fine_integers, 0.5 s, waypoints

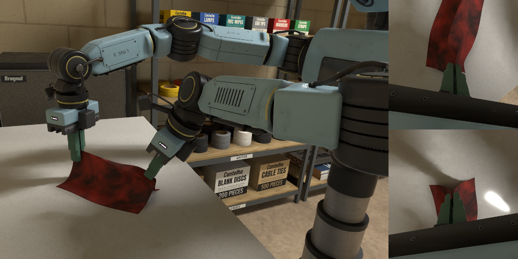R 608 -267 62, 0 -1 -100, -72 -70 1, 3. L 472 -127 67, 34 -35 -87, -72 -69 0, 2. Camera 643 407 370, -42 -84 -34, -90 42 6
60820,-26739,6179,28868,-12179,-19,310,47230,-12705,6658,26341,-11180,6839,249

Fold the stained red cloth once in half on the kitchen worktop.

60132,-27417,10783,28858,-12180,-9,586,46567,-13387,11262,26347,-11186,6813,458
